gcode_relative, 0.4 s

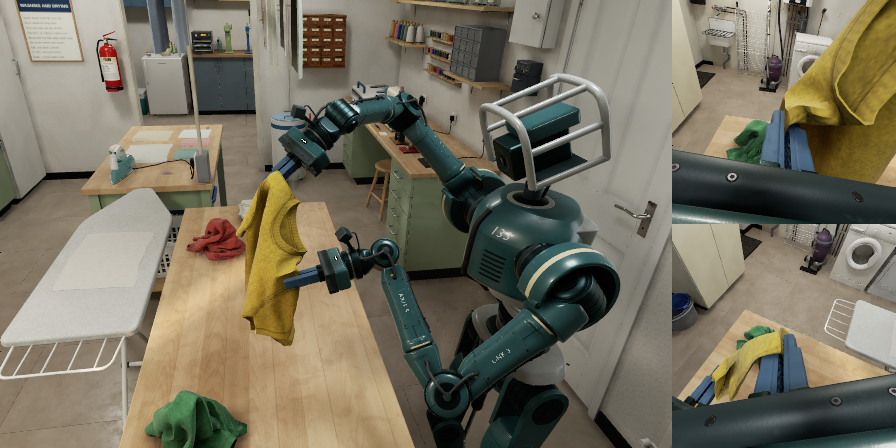R 610 -55 1423, 77 29 -57, 51 -81 28, 2. L 584 57 1239, 97 3 -22, 1 -100 -9, 3. Base. Camera 636 864 1790, -16 -88 -46, -99 17 2

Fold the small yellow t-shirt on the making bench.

T1 G91 G1 X-13.6 Y-10.5 Z-8.9 A-1.0 B0.6 C7.2 S0.0
T2 G91 G1 X-10.4 Y14.1 Z8.6 A2.4 B4.1 C-10.6 S1.2
